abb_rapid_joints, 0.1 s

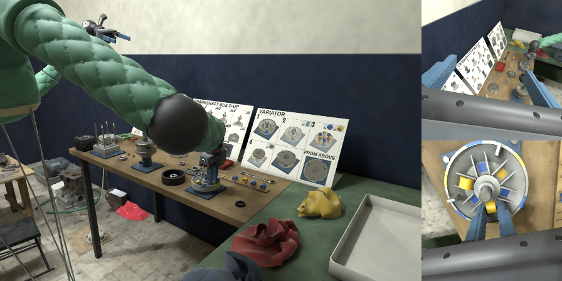R joints 23 62 -49 105 -120 74 -57, 614 -436 52, 0 5 -100, 100 4 0, 20. L joints 31 40 2 112 -79 78 -41, 744 321 600, 35 -89 -30, -94 -33 -13, 110. Torso joints 884. Base. Camera -144 -1101 534, 71 63 -30, 66 -75 -1
T_ROB_R: MoveAbsJ [22.6,61.7,-49.2,104.9,-119.8,73.9,-56.9], vmax, fine, tool0;
T_ROB_R: g_MoveTo 19.5;
T_ROB_L: MoveAbsJ [30.7,40.2,1.6,111.6,-79.4,78.1,-40.6], vmax, fine, tool0;
T_ROB_L: g_MoveTo 110.0;
Set_torso [884.1];
Set_base [0.0,0.0,0.0];

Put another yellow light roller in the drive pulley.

T_ROB_R: MoveAbsJ [22.6,61.5,-49.3,104.7,-119.8,74.0,-57.0], vmax, fine, tool0;
T_ROB_R: g_MoveTo 28.9;
T_ROB_L: MoveAbsJ [30.7,40.2,1.6,111.4,-79.4,78.1,-40.7], vmax, fine, tool0;
